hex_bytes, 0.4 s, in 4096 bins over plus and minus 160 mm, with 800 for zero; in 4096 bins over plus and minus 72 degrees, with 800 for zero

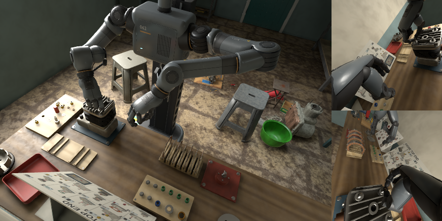R -238 638 603, 0 100 0, 42 0 -91, 3, tips 17 33 108, 25 59 109, 6 45 64, -14 42 56. L -40 589 508, 0 100 0, 87 0 50, 47, tips 17 -15 124, 26 -78 125, 6 -78 125, -13 -40 66. Base. Camera 832, 7 72 69, 100 -9 0

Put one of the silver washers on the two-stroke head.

7F082282D800800800FEE800800800800800800800800800800800800800800800800800800818800800800800800800800800800800800800800800800
